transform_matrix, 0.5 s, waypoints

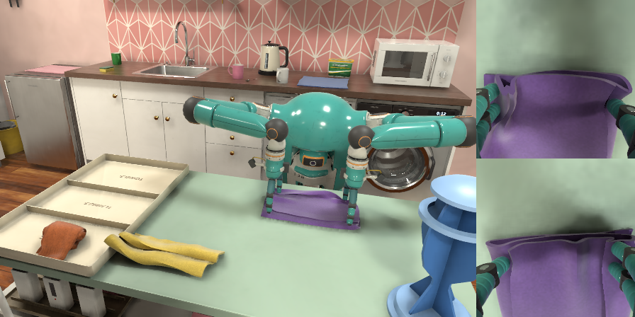R 460 -101 828, 0 0 -100, -100 -1 0, 107, tips 0 -58 147, 12 66 147, -12 65 147. L 454 139 828, 0 0 -100, 100 1 0, 114, tips 0 64 147, 12 -66 148, -12 -68 148. Base. Camera 1436 46 1408, -88 -24 -41, -27 96 1
right matrix: 0.007 -1.000 -0.005 0.460 -1.000 -0.007 0.002 -0.101 -0.002 0.004 -1.000 0.828; gripper: 0.107; thumb: 0.000 -0.058 0.147; index: 0.012 0.066 0.147; middle: -0.012 0.065 0.147
left matrix: -0.010 1.000 0.003 0.454 1.000 0.010 -0.002 0.139 -0.002 0.003 -1.000 0.828; gripper: 0.114; thumb: 0.000 0.064 0.147; index: 0.012 -0.066 0.148; middle: -0.012 -0.068 0.148
base: 0.000 0.000 0.000

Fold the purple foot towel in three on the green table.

right matrix: 0.007 -1.000 0.003 0.461 -1.000 -0.007 0.001 -0.101 -0.001 -0.003 -1.000 0.826; gripper: 0.089; thumb: 0.000 -0.051 0.147; index: 0.012 0.057 0.149; middle: -0.012 0.054 0.148
left matrix: -0.011 1.000 0.006 0.454 1.000 0.011 -0.004 0.139 -0.004 0.006 -1.000 0.828; gripper: 0.102; thumb: 0.000 0.059 0.147; index: 0.012 -0.060 0.149; middle: -0.012 -0.062 0.149
